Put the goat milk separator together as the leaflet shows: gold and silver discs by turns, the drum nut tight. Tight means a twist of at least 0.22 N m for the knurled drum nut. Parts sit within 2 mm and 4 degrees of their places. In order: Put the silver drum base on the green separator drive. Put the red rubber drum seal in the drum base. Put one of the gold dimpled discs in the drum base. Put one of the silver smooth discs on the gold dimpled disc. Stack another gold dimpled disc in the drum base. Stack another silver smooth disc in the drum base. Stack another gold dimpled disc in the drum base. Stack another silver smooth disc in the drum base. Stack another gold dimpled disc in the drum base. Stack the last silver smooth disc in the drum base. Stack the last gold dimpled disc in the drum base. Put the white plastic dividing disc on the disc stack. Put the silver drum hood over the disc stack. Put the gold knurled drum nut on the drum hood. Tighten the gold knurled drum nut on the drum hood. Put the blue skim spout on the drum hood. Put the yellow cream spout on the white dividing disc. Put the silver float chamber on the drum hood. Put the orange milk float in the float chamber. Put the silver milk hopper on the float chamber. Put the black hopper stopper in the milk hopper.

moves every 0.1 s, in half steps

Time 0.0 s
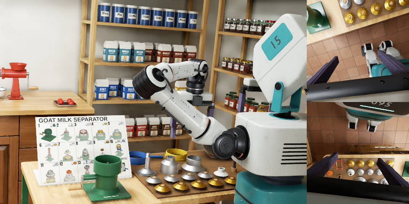C511 R612594651500600500404500472128e678557672 L545608623500600500596500527128e502549562

hold
R500494500 L500494500
R500482500e500482500 L500482500e500482500
R500466500e500464500 L500466500e500464500
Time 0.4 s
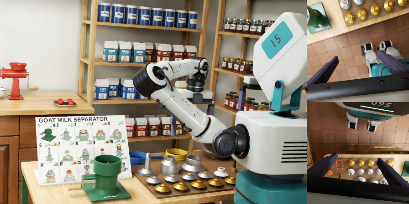C511 R612591651500600500404500472128e678556672 L545605624500600500596500527128e502547562

R500454500e500456500 L500454500e500456500
R500450500e499456498 L500450500e502456499
R500454500e499458498 L500454500e502458499
R500460500e500460500 L500460500e500460500
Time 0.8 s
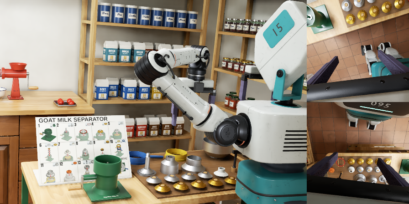C511 R612581651500600500404500472128e677546672 L545595623500600500596500528128e503537562

R500460500e500460500 L500462500e500460500
R500468500e501462502 L500468500e498462501
R500482500e502474503 L500482500e496472501
R500496500
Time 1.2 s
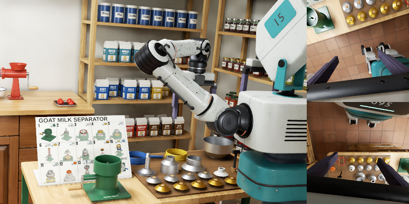C511 R612575651500600500404500472128e678538672 L545589623500600500596500527128e502530562

hold
hold
hold
hold
B500500502
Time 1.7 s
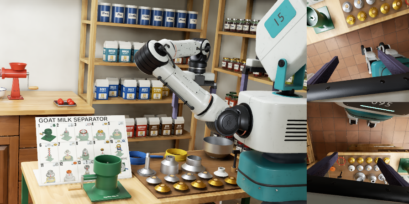C511 R612575651500600500404500472128e678538672 L545589623500600500596500528128e502530562

B501500508
B501500515
B501500522
L499500498 B502500528
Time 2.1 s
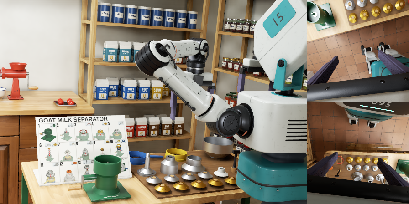C511 R608575651500600500406500467128e674538675 L542589620500600500595500533128e503530557

R499500498 B503500535
B503500541
B503500547
B503500553
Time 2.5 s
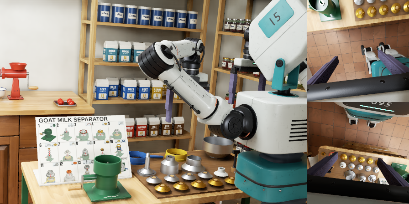C511 R598575649500600500411500455128e661538681 L537589609500600500589500545128e505530543

B504500559
B505501563
R498500501 L499500498 B505501567
B505500571
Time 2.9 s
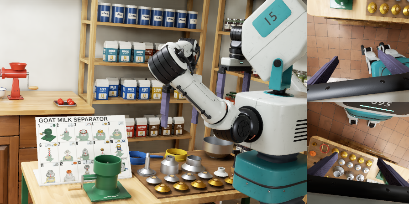C511 R583575644500600500421500438128e639538688 L531589593500600500579500562128e513530523

B505500575
B505500578
B505501580
R499500498 B506501581
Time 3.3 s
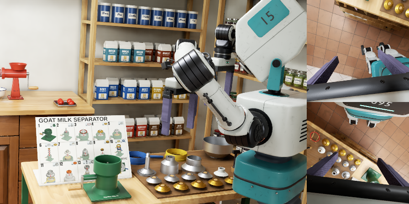C511 R567575634500600500439500421128e611538690 L529589572500600500562500579128e528530500

B506500582
B506500583
B505500583
B505501582
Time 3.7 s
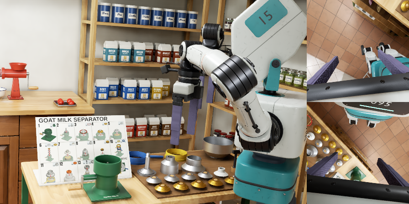C511 R553575620500600500460500408128e582538685 L532589550500600500540500592128e549530480

B506501581
B506500579
B505500576
B505500573
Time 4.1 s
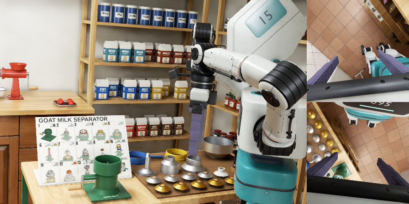C511 R544575604500600500484500401128e556538673 L540589531500600500517500599128e574530467

B505500570
B505501566
B504501562
B504500557
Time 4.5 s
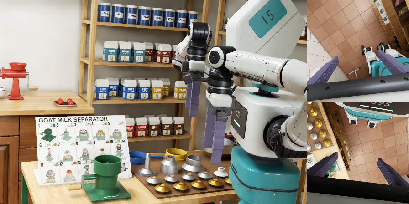C511 R539575588500600500504500400128e536538659 L549589516500600500497500600128e596530460

B503500551
L500500503 B503500545
B503500539
B502500533
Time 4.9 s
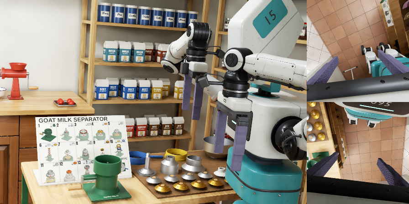C511 R537575578500600500517500401128e525538647 L558589508500600500483500599128e612530459

R500500503 B502500526
B501500519
B501500513
L498500501
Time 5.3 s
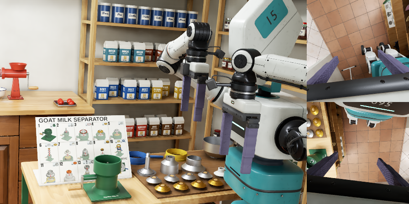C511 R537575574500600500522500402128e520538641 L561589505500600500478500598128e620530459

hold
hold
hold
hold
B502500501
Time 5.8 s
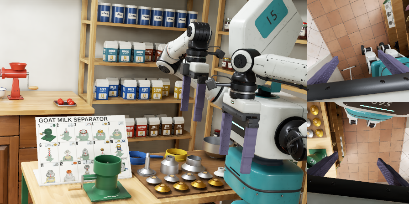C511 R537575574500600500522500402128e520538641 L561589506500600500478500598128e620530459

B510500503
B523500507
B537500511
B548501515
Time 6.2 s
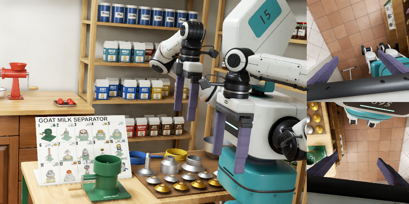C511 R529575571499600500524500403128e510538637 L554589503499600500476500597128e613530457

B555501518
B560501519
B561501519
B558501518
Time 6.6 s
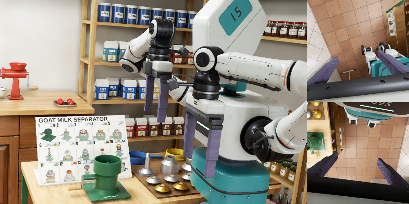C511 R504575560500600500529500404128e482538625 L533589493500600500471500596128e595530451

B552501517
B544501514
B533500510
B520500506
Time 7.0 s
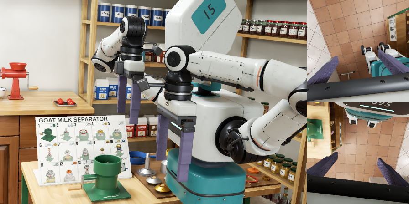C511 R486576550500600500533500406128e461538614 L517590485500600500467500594128e582530446

B508500503
hold
hold
hold
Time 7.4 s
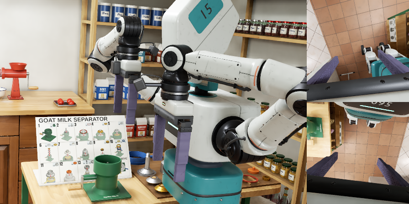C511 R485575549500600500534500406128e459538613 L517589484500600500466500594128e580530445

hold
hold
hold
hold
B500500498
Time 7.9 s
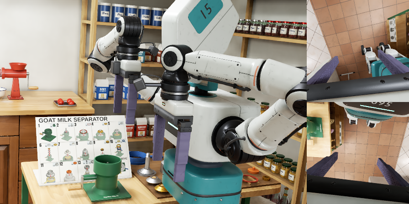C511 R484575549500600500534500406128e459538613 L516589484500600500466500594128e580530445

B500500491
B501500483
B502500474
R498500501 B503500466
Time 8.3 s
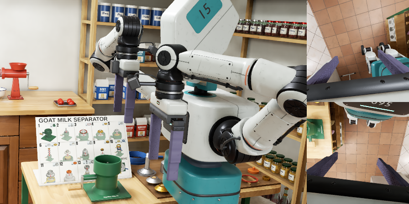C511 R483575553500600500529500404128e461538618 L512589486500600500471500596128e574530444

L498500501 B504500458
B504500451
B504500444
B504499438
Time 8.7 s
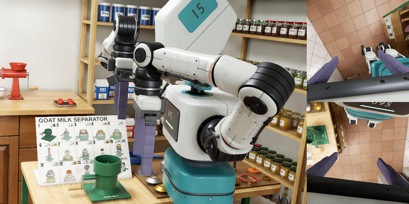C511 R480575564500600500515500401128e468538631 L499589493500600500485500599128e554529443

B505499433
L498498501 B506500428
B506500425
R500500500 B506500422
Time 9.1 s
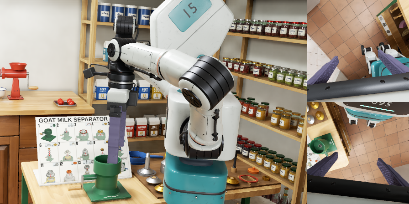C511 R479575580500600500493500400128e482538649 L482589508500600500507500600128e525529446

B506499420
B506499419
B506500420
B506500420
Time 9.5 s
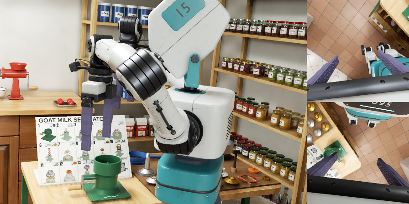C511 R482575599500600500469500405128e502538665 L467589528500600500531500595128e494529458

B506500422
B506499425
B506499429
B505500433
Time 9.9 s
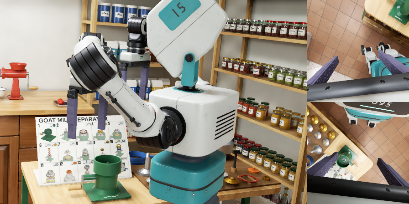C511 R489575615500600500448500415128e523538675 L458589550500600500553500585128e468529476

B504500438
B504500444
B504500451
B503500459
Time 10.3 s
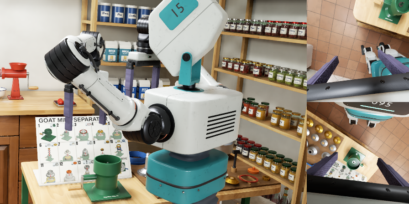C511 R497575626499600500434500425128e541538679 L455589567500600500567500575128e451529492

B503500467
L500500497 B502500474
B501500482
R499500498 L500502497 B501500491
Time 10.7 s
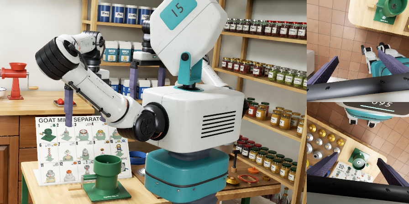C511 R501575631500600500428500431128e549538680 L454589575500600500573500569128e444529501

hold
hold
hold
hold
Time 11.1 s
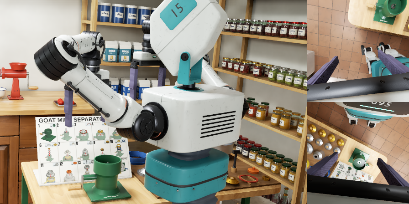C511 R501575631500600500427500431128e550538680 L454589575500600500573500569128e444530501

R501504504500504500460 L491498505
R502510512500510500460e518492504 L480498511
R502518522500520500460e533486507 L462496520
R504526528500528500500e541486511 L445494531
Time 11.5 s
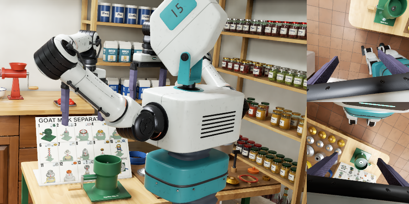C511 R501578633500600500422500438128e553537680 L449589578500600500573500569128e443529503

R505532535500532500500e543490512 L431492539
R504536540500536500500e538502516 L421492542
R503536539498538501500e531512519 L417492543
R501536537500536500460 L417490543
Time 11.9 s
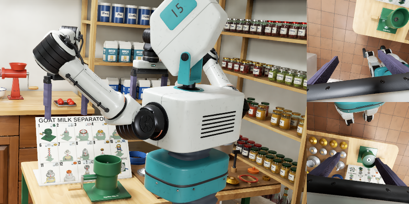C511 R502585641500600500408500461102e561537684 L433587586501600500573500568128e440527512

R503536539500536500460 L424490540
R503536539500538500462 L438492534
R504534540500538500500 L457494524
R505534539500536500500 L473496514
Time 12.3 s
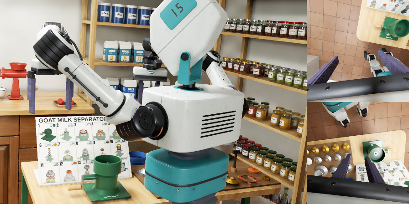C511 R503593650500600500401500488046e566541688 L419585593501600500573500568128e437526521

R504534538501536502500 L487498506
R503534539500536500500
R503536539500536500500e522510508
R504536540500536500500
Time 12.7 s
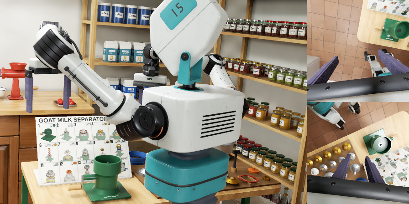C511 R503601659500600500401500516046e571544690 L417585594500600500573500568128e437526522

R505534539500536500500
R504536538500538500500
R503536539503538500500
R503536539501536502500
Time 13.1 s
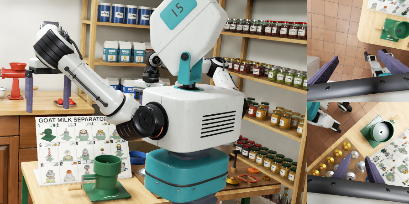C511 R504609667500600500410500544046e575548692 L418585594500600500573500569128e437526522

R505534539500536500500
R507534541500536500500
R503536539500536500500
R503536539500536500500
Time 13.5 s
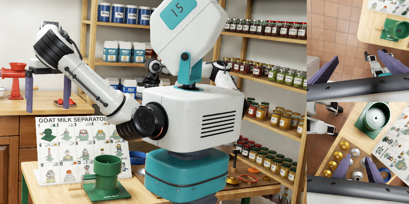C511 R505617676500600500426500567046e578552694 L418585594500600500573500569128e437526522

R503534539500538500500
R504534538500538500500
R504534538503536500500
R504534538503536500500
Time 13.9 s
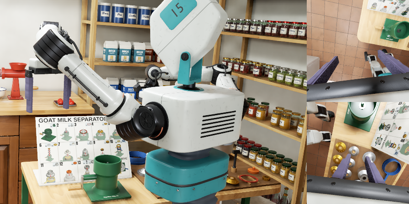C511 R506625684500600500448500585046e580555695 L418585594500600500573500569128e437526522

R505534539500536500500
R505536539500536500500
R505538539500536500500
R504536538501536502500
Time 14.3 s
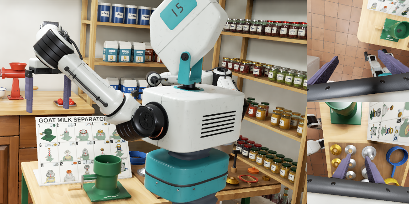C511 R507633693500600500473500596046e582559696 L418585594500600500573500569128e437526522

R504536538501538502500
R504536540500538500500
R503534539500536500500
R503534539500536500500
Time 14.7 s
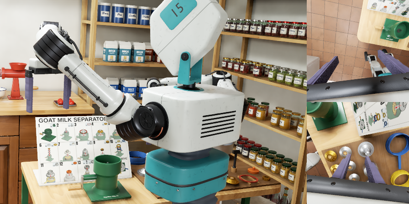C511 R508640701500600499502501600046e582563697 L418585594500600500573500569128e437526522

R503534539501536502500
R504534538503536500500
R505530532502532499500
R503526526500524500500
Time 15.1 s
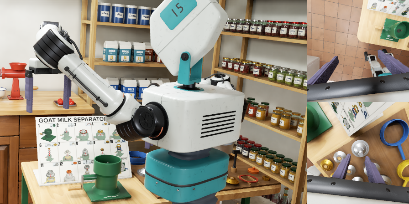C511 R509648709500600500528500596046e581566697 L418585594500600500573500569128e437526522

R501524517500516500500
R500522510
R498512504501502502500
R500504500
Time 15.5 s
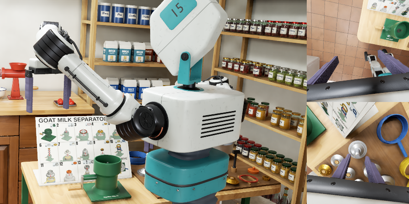C511 R509652712500600500536500593046e581568697 L418585594500600500573500569128e437526522

hold
hold
R500508500
R499520498
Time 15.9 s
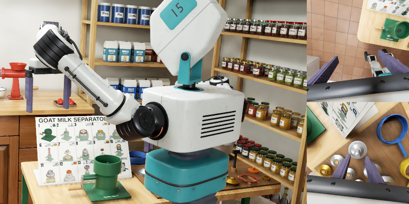C511 R509653712500600500536500593046e581569697 L418585594500600500573500569128e437526522

R500534497
R502544499e488514502
R500548500e490510500
R499546498e493516501
